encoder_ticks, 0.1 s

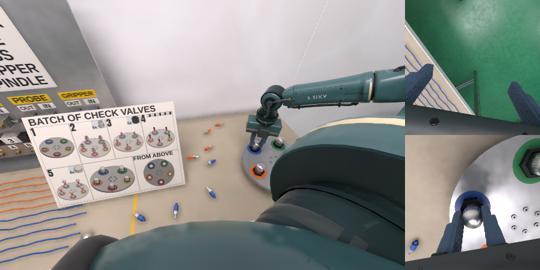R joints 12 99 -37 115 -93 64 70, 317 -457 75, 0 0 -100, -75 -66 0, 27. L joints 102 107 -78 131 -76 110 -129, 237 424 265, 0 0 -100, -42 91 0, 110. Torso joints 451. Base. Head -34 45. Camera 97 -46 532, 59 -40 -70, -56 -83 0
2187,3173,1627,3355,996,2775,2849,27,3209,3269,1166,3544,1181,3301,583,110,451,0,0,2048,1658,2556

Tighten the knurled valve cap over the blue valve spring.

2187,3173,1627,3355,995,2775,2849,41,3209,3269,1166,3544,1181,3301,583,110,451,0,0,2048,1658,2556
